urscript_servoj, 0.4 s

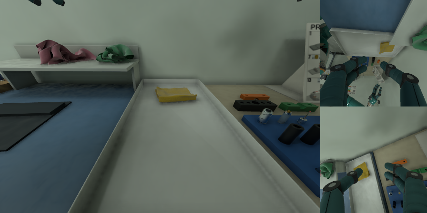R joints 93 84 -60 93 -82 72 -37, 571 -320 1173, 53 22 -82, -22 -90 -38, 50, tips 0 -34 146, 12 33 147, -12 33 146. L joints 112 86 -94 98 -36 64 26, 468 209 1132, 8 -64 -76, 100 5 6, 30, tips 0 24 146, 12 -23 147, -12 -23 147. Torso joints 479. Base. Head 0 31. Camera 198 0 1056, 85 0 -52, 0 -100 0
servoj([1.6261, 1.4703, -1.0426, 1.6237, -1.4275, 1.2629, -0.6493]) # right
rq_move(154) # right
set_thumb([0.000, -0.034, 0.146]) # right
set_index([0.012, 0.033, 0.147]) # right
set_middle([-0.012, 0.033, 0.146]) # right
servoj([1.9533, 1.5071, -1.6449, 1.7185, -0.6317, 1.1169, 0.4522]) # left
rq_move(194) # left
set_thumb([0.000, 0.024, 0.146]) # left
set_index([0.012, -0.023, 0.147]) # left
set_middle([-0.012, -0.023, 0.147]) # left
set_torso([0.479])
set_base([0.000, 0.000, 0.0000])
set_head([0.0001, 0.5491])

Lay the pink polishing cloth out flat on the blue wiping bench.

servoj([1.6264, 1.4718, -1.0424, 1.6256, -1.4271, 1.2632, -0.6482]) # right
servoj([1.9543, 1.5078, -1.6452, 1.7205, -0.6325, 1.1162, 0.4536]) # left
set_middle([-0.012, -0.023, 0.146]) # left
set_base([-0.001, 0.007, 0.0000])
set_head([0.0001, 0.5462])
